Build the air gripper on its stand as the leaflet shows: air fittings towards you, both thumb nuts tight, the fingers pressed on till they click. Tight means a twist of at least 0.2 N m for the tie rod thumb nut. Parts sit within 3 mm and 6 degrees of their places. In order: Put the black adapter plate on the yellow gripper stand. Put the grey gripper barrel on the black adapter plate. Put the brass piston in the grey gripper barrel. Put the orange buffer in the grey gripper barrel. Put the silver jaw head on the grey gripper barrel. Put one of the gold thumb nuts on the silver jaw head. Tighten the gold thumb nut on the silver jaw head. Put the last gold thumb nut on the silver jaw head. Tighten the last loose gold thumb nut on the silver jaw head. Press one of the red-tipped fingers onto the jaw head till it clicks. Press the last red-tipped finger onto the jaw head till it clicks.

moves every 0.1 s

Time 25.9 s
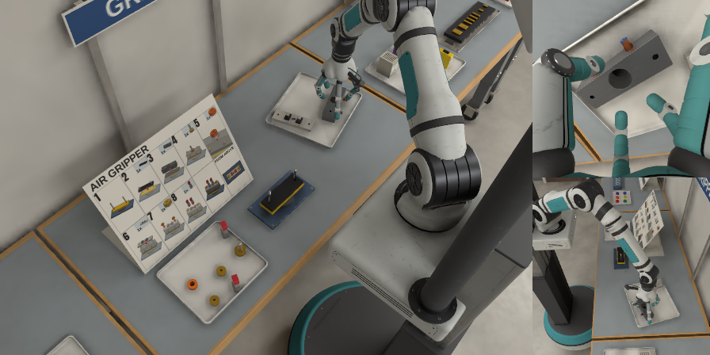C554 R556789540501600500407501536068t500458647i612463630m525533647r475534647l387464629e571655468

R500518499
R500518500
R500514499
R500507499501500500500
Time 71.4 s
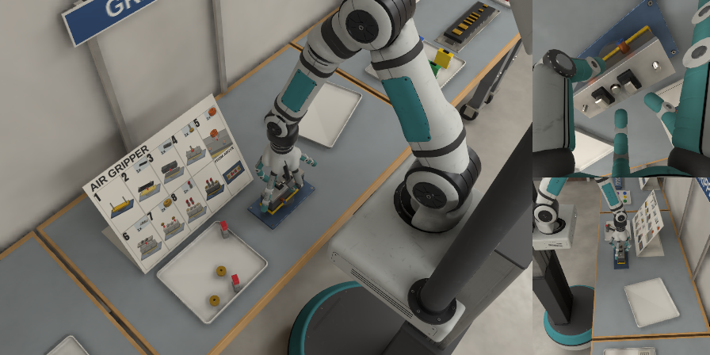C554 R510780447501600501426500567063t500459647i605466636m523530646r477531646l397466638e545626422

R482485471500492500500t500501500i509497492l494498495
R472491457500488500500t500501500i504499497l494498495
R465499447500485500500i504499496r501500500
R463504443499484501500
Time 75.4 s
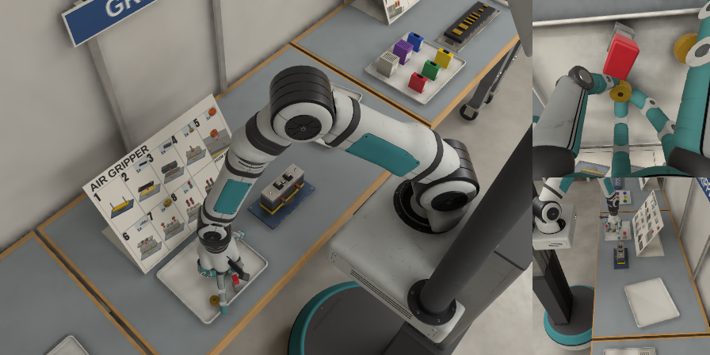C554 R471802389500600500402500518020t500481647i608465633m510514646r489514647l390464632e515647390

Ri494502505l506502505
Ri494502505m495491495l506502505
Ri494502505l506502505
R502498500l506502504
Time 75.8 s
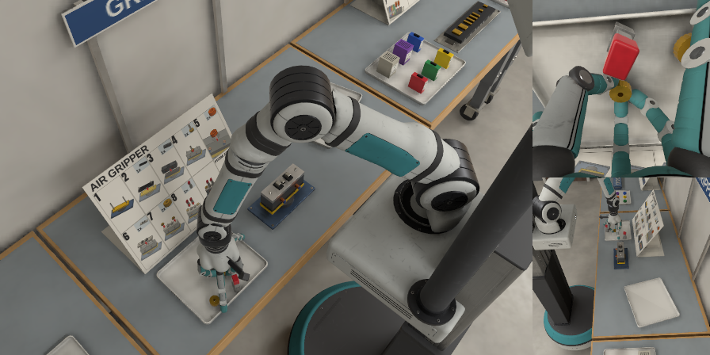C554 R471802389500600500402500518020t500481647i602467639m510514646r490514647l397466637e515647390

Rl506502504
R501498500l506502504
Rl507502504
hold
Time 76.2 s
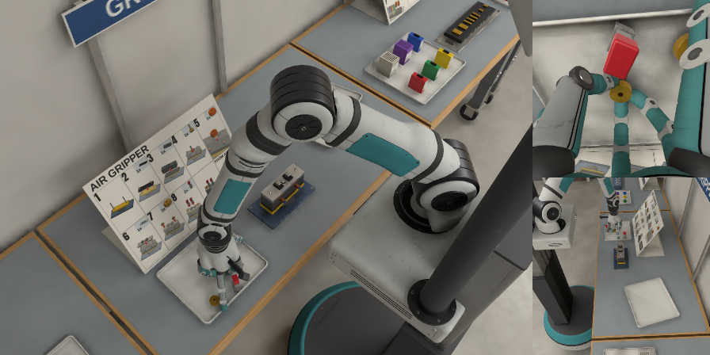C554 R471802389500600500402500518020t500481647i600467640m510514646r490514647l404469642e515647390

hold
R502492501m495491495l505502503
R504483504
R510471512500501501500
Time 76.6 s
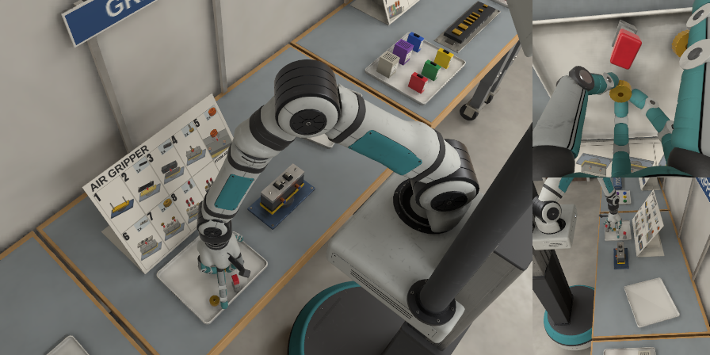C554 R471798389500600500402500518020t500481647i600468640m510514646r490514647l408470644e517644391

R517462521500502500500
R524457532500504500500
R529457539500504500500t500514492m494490494r507488493
R534464545500504500500t500516491m493488493r508487492
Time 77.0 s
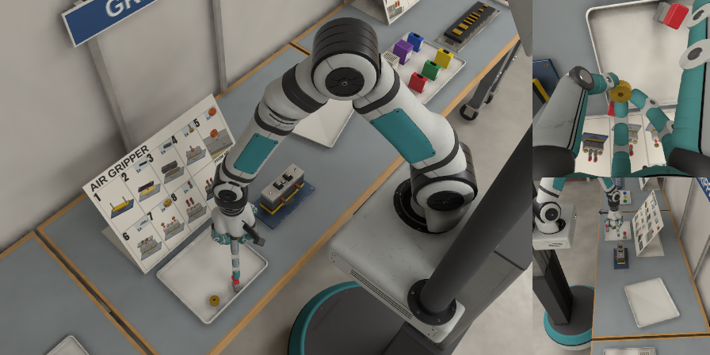C554 R480781402499600500403499523020t500481647i600468640m510514646r490514647l410471645e531630397

R537473549500505499500t500518490m492487492r509486491
R539482552500505499500
R540488554501504500500r509486491
R541492555501504500500
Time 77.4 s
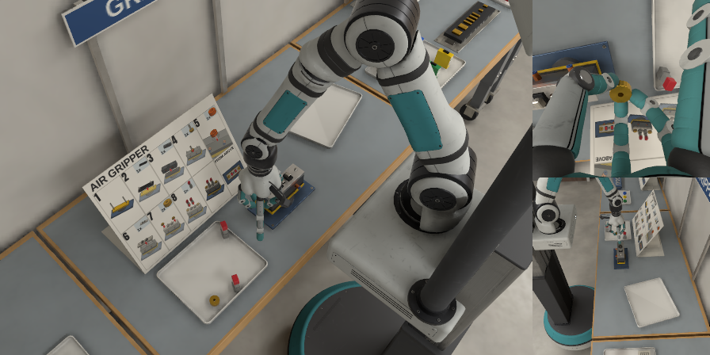C554 R498772426499600499404499529019t500481646i600468640m510514646r490514647l410471645e545622407

R542493556501505499500
R542495556501505499500
R541499554501504499500
R535503547501504499500
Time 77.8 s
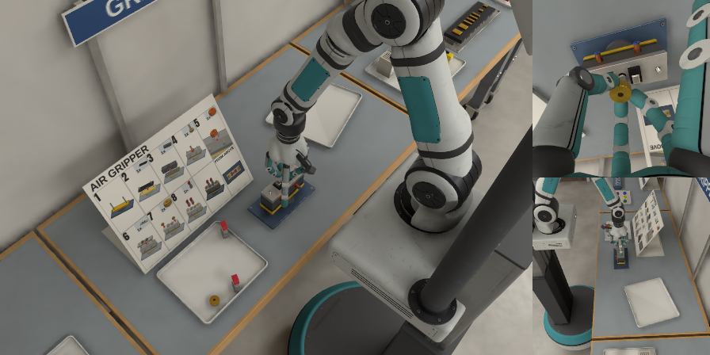C554 R513771447499600499406500535019t500481646i600468640m510514646r490514647l410471645e554620417

R527507537501503499500
R517508522
R508507510501501500500
R503504503
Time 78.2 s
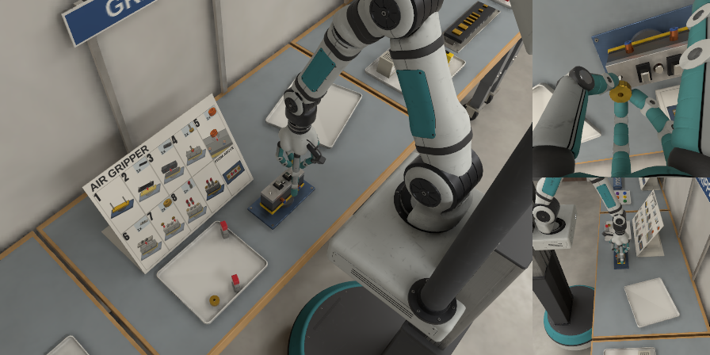C554 R521774457499600499407500538019t500481646i600468640m510514646r490514647l410471645e555621424

Rt500512494m496491495r506489494l501500500
hold
hold
R501500500501500499500
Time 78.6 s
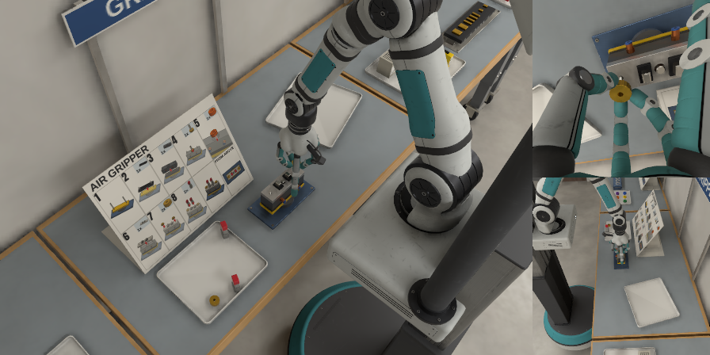C554 R521775458500600500408500538020t500481647i600468640m510514646r489514647l411471645e555622424

R501501499
R501503498501500499500
R501504499
R501504500
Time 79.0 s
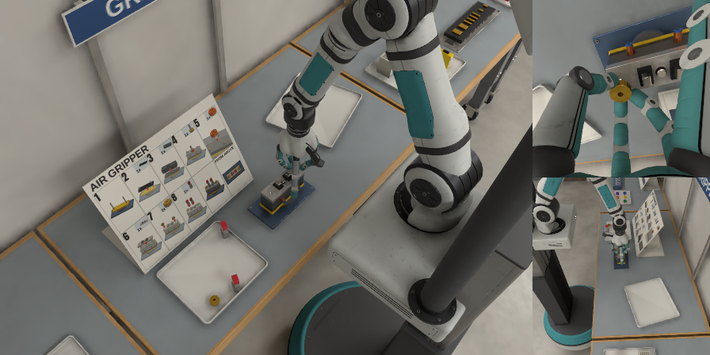C554 R521776457501600501407501538020t500481647i600468640m510514646r489514647l411471645e554623425

R502504500
R502504500
R501504500
R501504500500505500500
